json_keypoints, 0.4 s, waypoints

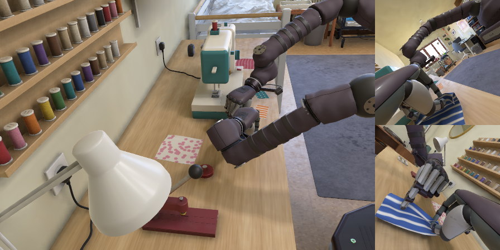R 730 -88 57, 31 30 -90, 52 75 42, 0, tips 15 36 139, 16 50 140, 7 37 65, -9 36 57, -23 35 52. L 651 -47 63, -22 -53 -82, 31 75 -58, 0, tips 15 -32 141, 15 -46 142, 7 -37 66, -9 -36 58, -23 -35 52. Camera 677 841 674, 20 -81 -55, -98 -19 -8
{"right": {"points": [692.9, -123.9, 165.8, 724.7, -95.8, 53.1, 735.0, -80.8, 61.5], "thumb": [14.8, 36.0, 139.0], "index": [15.6, 50.4, 140.4], "middle": [7.2, 37.1, 65.4], "ring": [-8.9, 36.4, 57.3], "little": [-23.3, 35.4, 52.0]}, "left": {"points": [677.6, 16.8, 161.0, 654.2, -39.5, 57.2, 648.0, -54.6, 68.7], "thumb": [14.7, -31.8, 140.6], "index": [14.8, -45.8, 142.4], "middle": [7.2, -37.4, 65.6], "ring": [-8.8, -36.3, 57.6], "little": [-23.5, -35.2, 52.0]}}

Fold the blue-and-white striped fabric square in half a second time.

{"right": {"points": [683.0, -148.7, 141.3, 716.6, -122.9, 28.6, 728.0, -108.7, 37.0], "thumb": [16.0, 45.9, 135.9], "index": [17.0, 39.6, 135.9], "middle": [7.1, 36.9, 65.8], "ring": [-8.8, 36.1, 57.7], "little": [-23.2, 35.1, 52.3]}, "left": {"points": [679.2, -2.8, 136.6, 651.8, -57.3, 32.8, 644.5, -71.9, 44.3], "thumb": [16.0, -45.2, 136.8], "index": [17.2, -31.4, 135.9], "middle": [7.1, -37.3, 65.3], "ring": [-8.8, -36.3, 57.5], "little": [-22.8, -34.4, 52.6]}}
